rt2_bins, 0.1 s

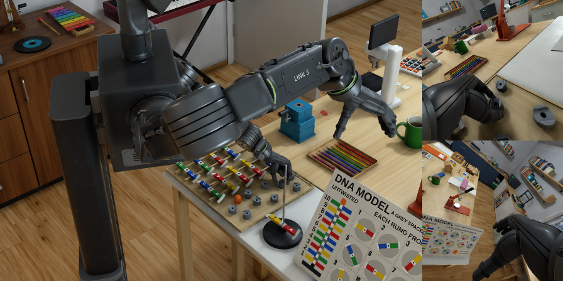R 461 -274 608, 0 0 -100, 100 0 0, 81, tips 13 -10 103, 18 89 104, 3 89 105, -11 90 102, -24 88 86. L 479 277 25, 4 -32 -95, -99 -11 0, 13, tips 13 -21 105, 13 -56 106, 5 -37 62, -9 -34 55, -18 -33 50. Base. Camera 28 -1148 1266, 12 80 -58, 98 -18 -4

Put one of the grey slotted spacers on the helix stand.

0 128 128 128 128 128 128 0 128 128 128 128 128 128 128 128 128 128 128 128 128 128 128 128 128 134 128 128 128 255 129 124 127 129 132 127 128 128 126 128 128 127 128 128 128 128 128 128
